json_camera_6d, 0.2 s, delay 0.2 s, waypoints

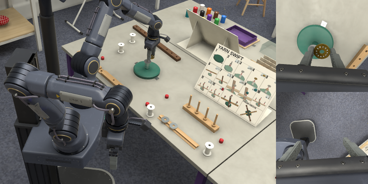R -71 191 1058, -7 75 66, -8 65 -75, 110. L 78 -215 1941, -6 75 66, -50 55 -67, 43. Base. Camera 1260, 7 -75 -66
{"right": {"position": [-0.071, 0.191, 1.058], "rotation": [0.994, 0.107, -0.015, -0.082, 0.655, -0.752], "gripper": 0.110}, "left": {"position": [0.078, -0.215, 1.941], "rotation": [0.863, 0.373, -0.340, -0.500, 0.547, -0.671], "gripper": 0.043}, "base": [0.000, 0.000, 0.000]}

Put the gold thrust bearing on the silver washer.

{"right": {"position": [-0.071, 0.191, 1.058], "rotation": [0.994, 0.106, -0.016, -0.082, 0.654, -0.752], "gripper": 0.110}, "left": {"position": [0.068, -0.243, 1.968], "rotation": [0.850, 0.387, -0.358, -0.523, 0.538, -0.661], "gripper": 0.037}, "base": [0.001, -0.001, 0.000]}
